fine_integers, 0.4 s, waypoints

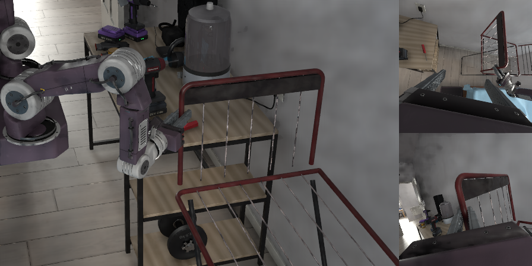R 476 -184 1122, 72 69 8, 70 -72 1, 16. L 374 131 1355, 39 -28 -88, -17 -96 23, 110. Camera -30 -1735 2026, 29 81 -51, 95 -31 4
47561,-18387,112230,-16925,-6970,-18347,1560,37438,13109,135463,28016,-1699,6105,11000

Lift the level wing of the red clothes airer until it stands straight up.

47567,-18764,111963,-17073,-6792,-18210,6005,37638,13027,135422,28017,-1697,6098,11000
